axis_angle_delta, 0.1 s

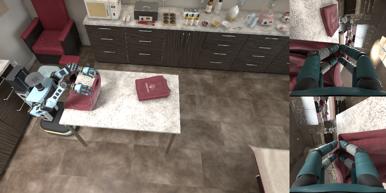R 684 -84 286, 94 3 -34, -34 1 -94, 0, tips 18 -5 131, 19 10 132, -19 7 131, -19 -9 132. L 678 121 285, 94 3 -34, 34 -1 94, 0, tips 19 11 129, 19 -5 127, -19 -8 128, -19 10 129. Base. Camera 1301 -889 1540, -9 55 -83, 99 17 1

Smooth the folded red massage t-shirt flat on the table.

right position: -0.1 -0.1 0.0; thumb: 0.0 2.4 -1.4; index: 0.0 -3.4 -2.2; middle: 0.0 -3.2 -2.2; ring: 0.0 3.3 -2.3
left position: -0.1 -0.1 0.0; gripper: 0.0; thumb: -0.1 -1.7 -0.9; index: 0.0 2.1 -1.3; middle: 0.0 2.4 -1.5; ring: 0.0 -2.7 -1.7
base: -5.1 -0.2 -0.1
